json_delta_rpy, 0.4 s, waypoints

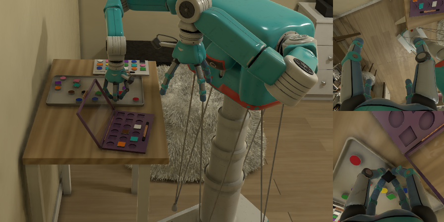R 365 -287 40, 0 0 -100, 83 -56 0, 22, tips 0 -17 124, 18 0 123, 0 19 123, -18 0 123. L 432 242 359, 0 0 -100, 0 -100 0, 126, tips 0 73 123, 73 0 123, 0 -73 123, -73 0 123. Base. Camera 1069 1075 911, -49 -70 -52, -84 54 6

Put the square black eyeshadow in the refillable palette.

{"right": {"position": {"x": 19.5, "y": 74.0, "z": -7.5}, "rotation": {"roll": -0.1, "pitch": 0.0, "yaw": -3.7}, "grip": 0.07, "thumb": {"thumb_x": 0.0, "thumb_y": 3.8, "thumb_z": -2.2}, "index": {"index_x": -4.7, "index_y": 0.0, "index_z": -1.8}, "middle": {"middle_x": 0.0, "middle_y": -5.4, "middle_z": -2.2}, "ring": {"ring_x": 5.4, "ring_y": 0.0, "ring_z": -2.2}}, "left": {"position": {"x": -0.1, "y": 0.1, "z": -0.4}}, "base": {"forward": -0.9, "left": -0.1, "turn_left": 0.0}}
